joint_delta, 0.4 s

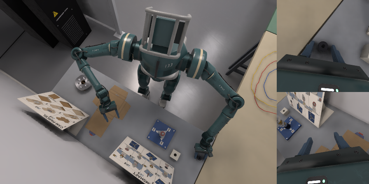R joints 68 73 -85 123 -123 38 26, 473 -219 190, 58 40 -71, 58 -81 1, 72. L joints 55 63 -92 78 -156 22 74, 558 462 16, 70 10 -71, 15 -99 0, 56. Torso joints 507. Base. Camera 535 50 1304, -25 -13 -96, -28 96 -5

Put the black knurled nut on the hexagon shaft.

R501498500499501502500500 L500493498487507490497458 B500500500
